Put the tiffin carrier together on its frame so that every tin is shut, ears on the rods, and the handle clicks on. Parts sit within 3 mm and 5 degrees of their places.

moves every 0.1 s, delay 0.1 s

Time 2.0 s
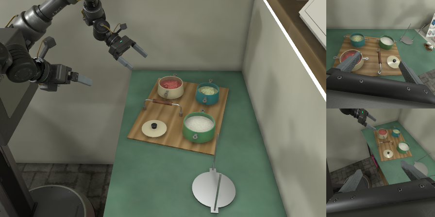C539 R427639453538569561592477468110e400600349 L470678550576551460454499411110e424589554

hold
B505500506
B517500519
B532501537
R507502503 L505504503 B545502552
B552503559
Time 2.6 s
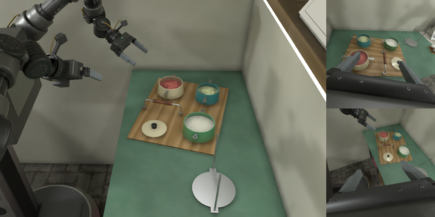C539 R437638460534569564594477476110e414600353 L473677560580550466461500408110e427589560

B551503557
B544502549
B533501536
B517500519
hold
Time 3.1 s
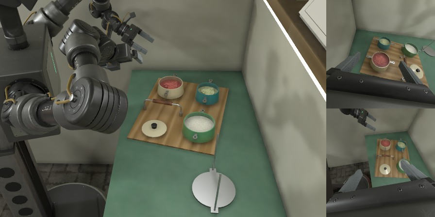C539 R464639483521570569597478493110e462600374 L480678588584551480478499403110e434589579

R496499496 L497497497
hold
R500500500
hold
hold
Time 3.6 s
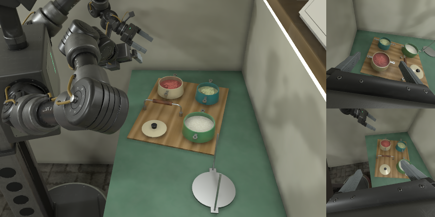C539 R463639482521569569597477493110e463600375 L480678587584551481478499402110e434589580

hold
hold
hold
hold
R508508505501504501500 L500498501e496496501
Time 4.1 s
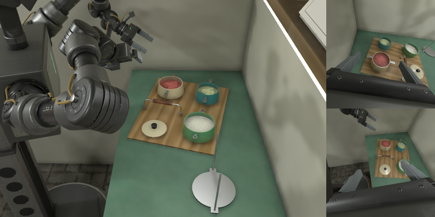C539 R463639483521569569597477493110e463600375 L480678587584551481478499402110e434589580

R516516509503508502500 L499494500e491490502
R524525514504511503500 L497487499e484482502
R530531516505514504460 L496482499e478476501
R534535518506516504460 L495476499e470470499
R536536518506517504460 L495471500e469469493
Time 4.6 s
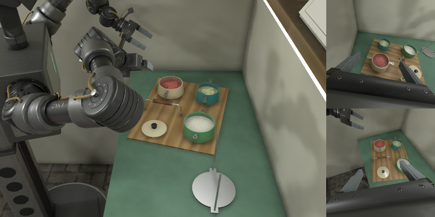C539 R474650489530566569595483475097e470604381 L478672587584551481478499402110e428582581

R536537518506518504460 L493466499e472470484
R535537517506518504460 L492464499e475473477
R535537516506517504460 L493462498e478476471
R536538515506517504471 L493461499e479479468
R536539515506518503500 L493461498
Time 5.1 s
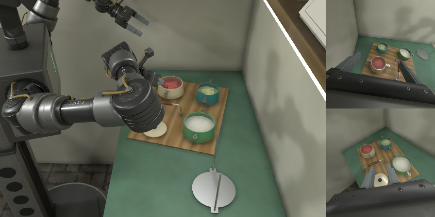C539 R493669498545563564584494446025e482616395 L475654587584551481478499402110e414568572

R535538514506518503500 L493463498
R534538514506517504500 L493465500
R533538514506516504500 L493469500
R532538514505515503500 L495473499
R530537514504512502500e507531519 L497478499
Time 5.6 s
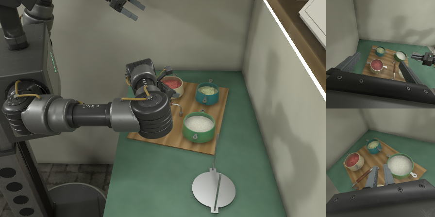C539 R510689505558560554564506424018e489633408 L471636586584551481478499402110e403559559

R527535513503509502500e504529514 L498485500
R525533513503507501500e501529511 L498491500
R522530514502505501500 L499496500
R520527513
R516523511501501500500
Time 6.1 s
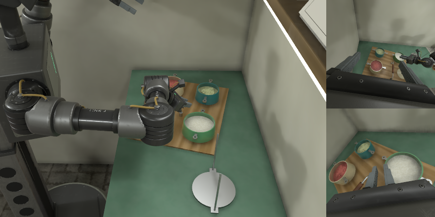C539 R523707512563560548553511416018e491648416 L470630586584551481478499402110e398557555

R512517509
R507509505
hold
R500500500
hold
hold
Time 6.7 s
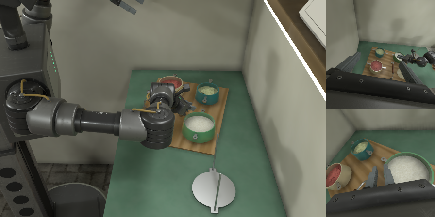C539 R528713515564560549553512416018e491654418 L470630586584551481478499402110e398557555

R500507500
R500515500
R500520500
R500519500
R499517500
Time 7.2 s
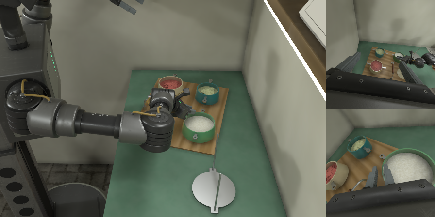C539 R528719515564560549553512416018e491658418 L470630586584551481478499402110e398557555

R500514500
R500507500
hold
hold
R500500500500500500482
hold
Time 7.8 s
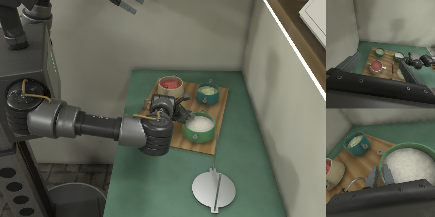C539 R528724515564560549553512416018e490662418 L470630586584551481478499402110e398557555

hold
hold
hold
hold
R500488500
R500475500
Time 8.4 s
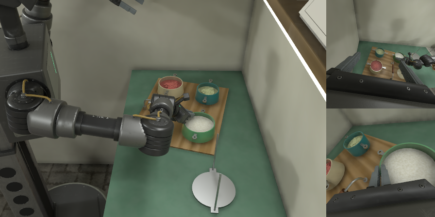C539 R528724515564560549553512416006e490662418 L470630586584551481478499402110e398557555

R500461500e504474500
R499456499e504469501
R499460500
R500472500
R500485500
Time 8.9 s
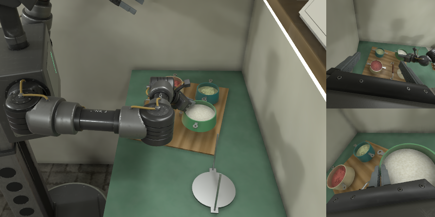C539 R527706515563560549553513416006e491651418 L470630586584551481478499402110e399557555

hold
hold
hold
R493491495
R486482489499500499500
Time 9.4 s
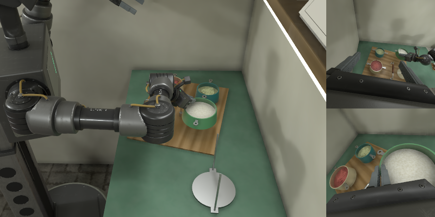C539 R527704515563560549553513416006e492648418 L471630586584551481478499402110e398557555

R480472483
R476466478499499499500
R476463472e495468480
R480463467499498499500e493466474
R486464462499498499500e489469463
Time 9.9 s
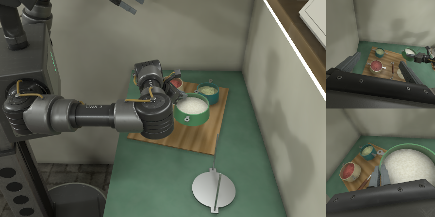C539 R517689504563560549553513416006e491638412 L471630586584551481478499402110e399557555

R492467458499497499500e485475454
R499470454499497499500
R505474453499496499500
R511478452498496499500
R516481452498496499500
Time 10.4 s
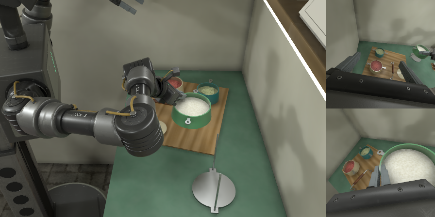C539 R515674482561560552558512419006e482628388 L471630586584551481478499402110e398557555

R519482452499496498500
R519483452499496498500
R518484452499496499500
R518485453499496499500
R519488453499496498500e472504471
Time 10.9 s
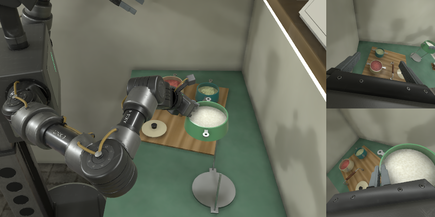C539 R525666457557560556564510424006e467633362 L471630586584551481478499402110e398557555

R517494456498496498500
R513508465
R509521477499499499500
R505525489
R502520496
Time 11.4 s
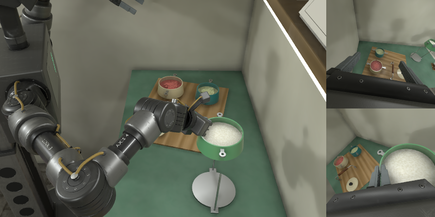C539 R532669439555560558568508427006e456637351 L471630586584551481478499402110e398557555

R499511499
hold
hold
hold
hold
R500499501499499499500
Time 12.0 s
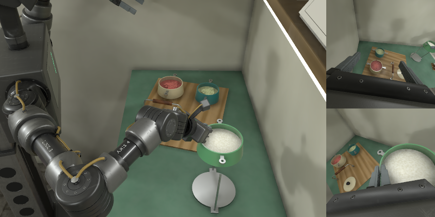C539 R532674438555560558568508427006e455640350 L470630586584551481478499402110e398557555

R500500501
R500510500499499500500
R500521500
R500527500
R500527499
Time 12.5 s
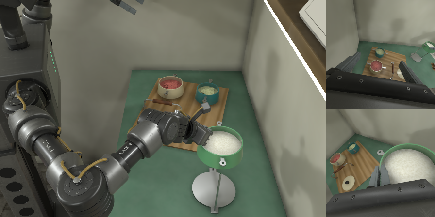C539 R532678439554561559569508428006e455641351 L470630586584551481478499402110e398557555

R499520499
R499513500
R499510501
R499513500
R499521500
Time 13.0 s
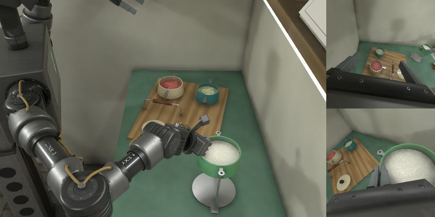C539 R532689439554561558569508428006e455645350 L471630586584551481478499402110e398557555

R500530500e500508500
R500539500
R500541500
R499543500
R499541500
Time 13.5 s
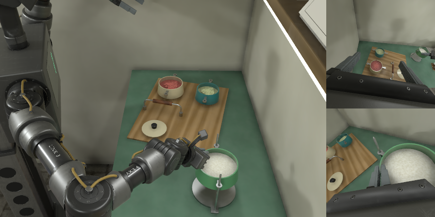C539 R532705439554561558569508428006e456651351 L470630586584551481478499402110e399557555

R499535500
R499527500
R499518500
R500510500
R500503500
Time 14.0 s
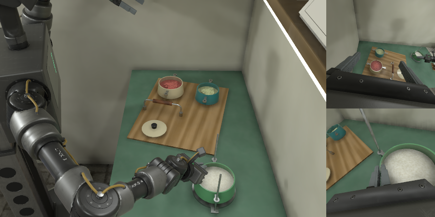C539 R532723439554561559569508428006e457658353 L471630586584551481478499402110e399557555

hold
R499499500
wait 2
R500500500500500500515
R500500500500500500513
hold
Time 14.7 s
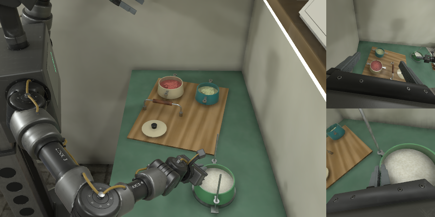C539 R532724439554561559569509428005e457659353 L470630586584551481478499402110e399557555

hold
hold
hold
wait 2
R500488500
R499474502
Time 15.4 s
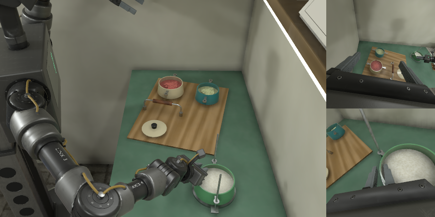C539 R532724439554561558569508428019e457659353 L470630586584551481478499402110e399557555

R498463509
R495462518500499501500e506482502
R491475534
R488491548501499500500
R486501556501499500500
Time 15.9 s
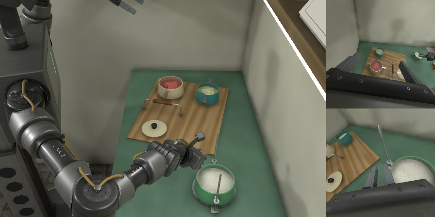C539 R530709446553561559569509428019e459652354 L470630586584551481478499402110e398557555

R486502557501499500500
R485502556501499500500
R485501556501498500500e529503540
R485501557
R485501557
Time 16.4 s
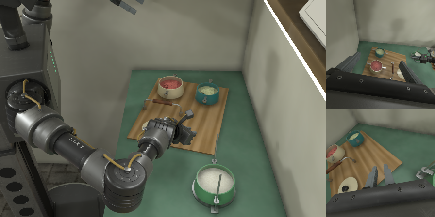C539 R523710475552560561571510430019e474656371 L470630586584551481478499402110e398557555

R485502556501499500500
R485502556
R485502555501499499500
R485501555501499499500e515503555
R485501556501499500500
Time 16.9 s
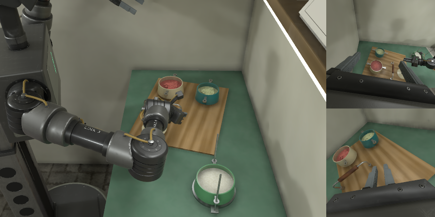C539 R516710504551559563572511432019e486660396 L470630586584551481478499402110e398557555

R485501556501498500500
R485502555
R485501555
R485501556501499500500
R485501556
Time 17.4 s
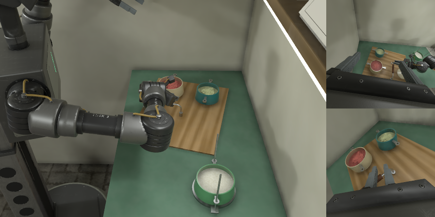C539 R508711533550558565574511433019e490662425 L470630586584551481478499402110e399557555

R485501555501499499500e492501554
R485501555501499499500
R485501556501498500500
R485502554
R486501551501499500500
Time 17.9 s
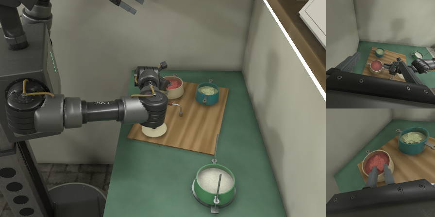C539 R501712563548557567575512435019e486663454 L470630586584551481478499402110e399557555

R487501547501499499500
R490500537
R493500526
R498500512
R500500503
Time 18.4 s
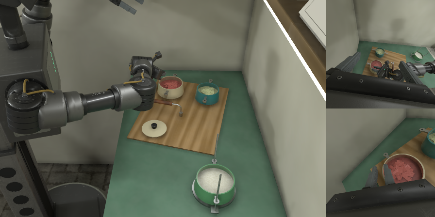C539 R495713585548556568576512436019e476664474 L470630586584551481478499402110e399557555

hold
hold
hold
R501507500
R502514500
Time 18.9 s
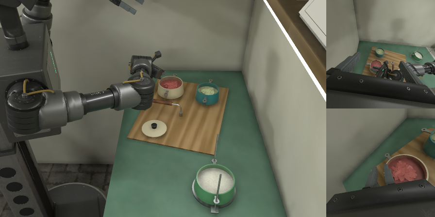C539 R495713585548556568576512436019e476664475 L470630586584551481478499402110e399557555

R502519500501500500500
R501519500
R500517500
R500513500
R500507499
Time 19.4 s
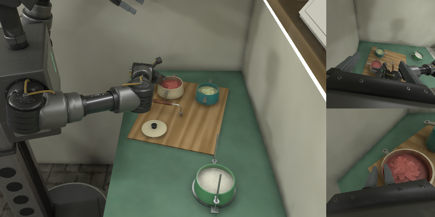C539 R496721585548555568576513436019e474669475 L470630586584551481478499402110e399557555

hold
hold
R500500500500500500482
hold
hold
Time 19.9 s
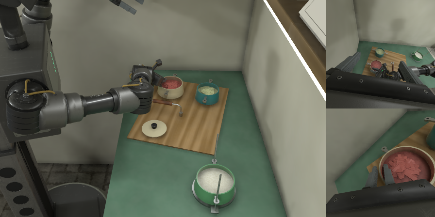C539 R496723585548555568576513436013e474670475 L470630586584551481478499402110e399557555

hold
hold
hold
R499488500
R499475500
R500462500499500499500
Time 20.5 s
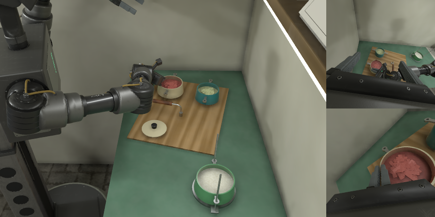C539 R496720585548555568576513436006e474669475 L471630586584551481478499402110e399557555

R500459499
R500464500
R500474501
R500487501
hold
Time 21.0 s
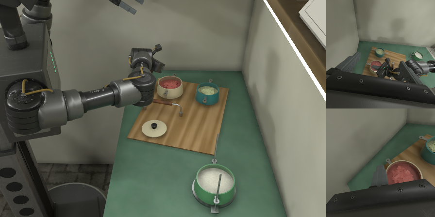C539 R495704585548556568576512436000e476660475 L470630586584551481478499402110e399557555

hold
R499508500500500500518
R499516500
R499520500
R499520500
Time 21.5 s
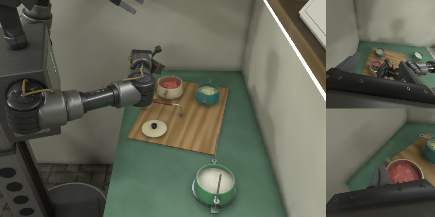C539 R495707586548556568576512436012e476661475 L470630586584551481478499402110e399557555

R499521500
R499521500
R499520500
R499519500
R500517500
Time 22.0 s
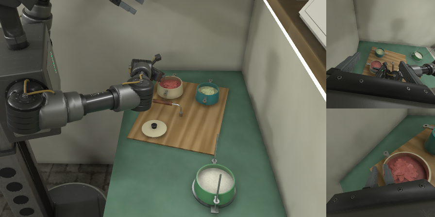C539 R495718586548556568576512436018e475666475 L470630586584551481478499402110e399557555

R501515500
R500509499
hold
hold
R500500500500500500482
hold
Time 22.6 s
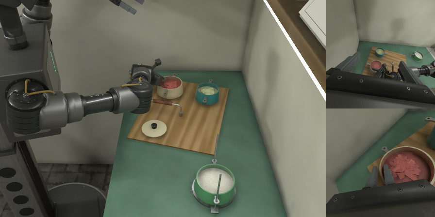C539 R495723586548556568576512436018e474670476 L470630586584551481478499402110e399557555

hold
hold
hold
hold
R500491500
R500482500
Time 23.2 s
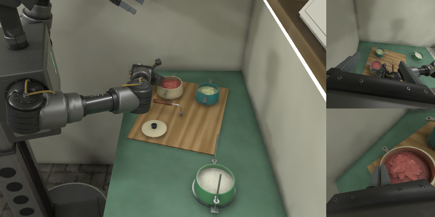C539 R495723586548556568576512436005e474670476 L470630586584551481478499402110e399557555

R500472500500501499500
R499469499
R499467500
R500470500
R500476500
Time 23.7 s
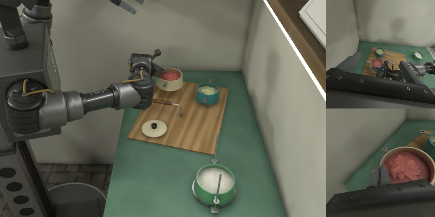C539 R495709586549556567576512436005e475664475 L470630586584551481478499402110e399557555

R500482500
R499489500
R499495500
R499499500500500499500
hold
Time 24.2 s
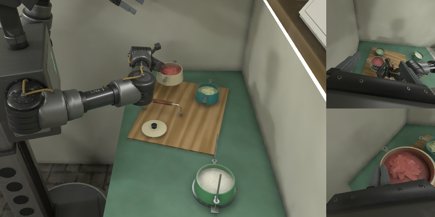C539 R495703586549556568576512436005e476660476 L470630586584551481478499402110e399557555

R500499499
R497495495
R491489487
R487482475
R486476464500499499500
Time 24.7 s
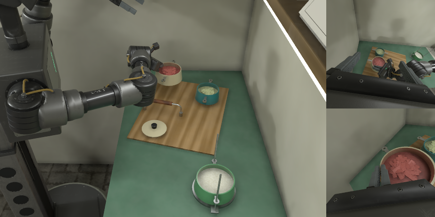C539 R492701582549555568576512436005e477659474 L471630586584551481478499402110e399557555

R490475455e517491469
R498477449499498499500e520490462
R507481447499498499500e520489456
R514484446499498500500
R517486446499498500500
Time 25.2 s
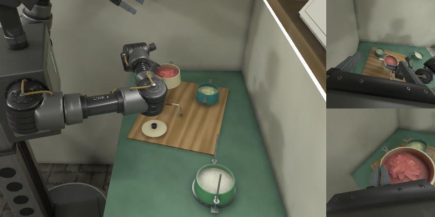C539 R491689558547555569577511438005e486655457 L470630586584551481478499402110e398557555

R518486446499498499500
R518486445500497499500
R517486445
R517486445500498499500
R518486446499498499500
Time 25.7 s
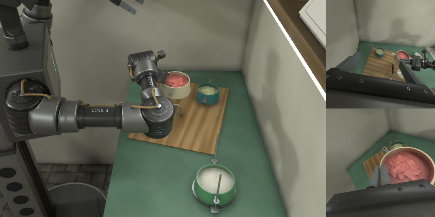C539 R499683531545555571580512440005e492652427 L471630586584551481478499402110e399557555

R518486446499497499500
R517486446
R517487445500498500500e484495439
R517486446500498500500e481493441
R517485446500497499500
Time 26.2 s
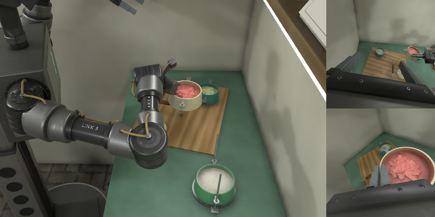C539 R508676503542555572582511444005e487651396 L471630586584551481478499402110e399557555

R517486446499497499500
R517487447499498499500
R517486447499498499500 L499500500
R517486447500498499500
R517485446500498499500
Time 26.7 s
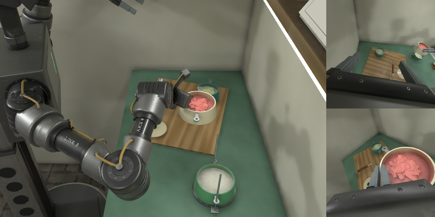C539 R517669475539556574585511448005e474648370 L470630586584551481478499402110e398557555

R517486447500498499500
R517486447499498499500
R516488447499498499500
R516490448499498499500
R514500454
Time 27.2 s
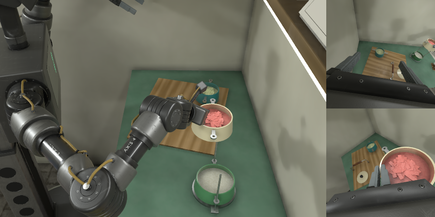C539 R525663447536556575587510451005e461646355 L470630586584551481478499402110e398557555

R511515465500499499500
R507526479
R504526491
R501518497
R499508500
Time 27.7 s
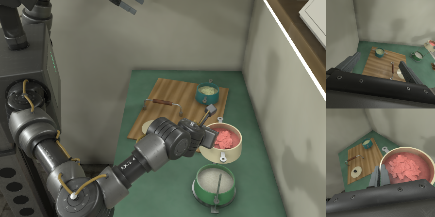C539 R530671434535555576587510453005e454648349 L471630586584551481478499402110e398557555

hold
hold
hold
R500510500499499500500e500498499
R500520501e499502499
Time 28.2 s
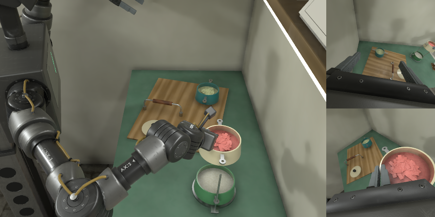C539 R530674434535556576587510452005e454649349 L470630586584551481478499402110e398557555

R500526500
R499526499
R499520499
R499513500
R500510500
